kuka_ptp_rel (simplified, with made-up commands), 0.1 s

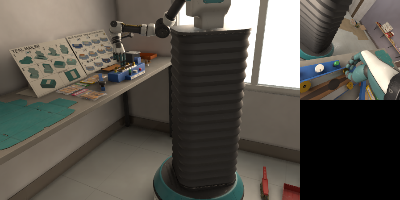R joints 21 31 76 66 -106 -97, 411 -355 883, 0 0 -100, -14 99 0, 8, tips 16 36 123, 23 57 124, 6 60 124, -10 43 57, -22 42 52. Torso joints 459. Base. Camera 397 1229 1277, -9 -92 -38, -99 12 -5

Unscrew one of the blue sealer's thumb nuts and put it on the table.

PTP_REL {A1 -0.01, A2 0.29, A3 0.61, A4 0.44, A5 -0.29, A6 0.56}
GRIP(13.5)
SET_thumb({thumb_x -0.5, thumb_y -4.9, thumb_z 1.7})
SET_index({index_x 0.6, index_y 3.9, index_z 1.5})
SET_middle({middle_x 0.0, middle_y 2.2, middle_z 1.2})
SET_ring({ring_x 0.0, ring_y -1.0, ring_z 3.0})
SET_little({little_x 0.2, little_y -1.0, little_z 2.8})
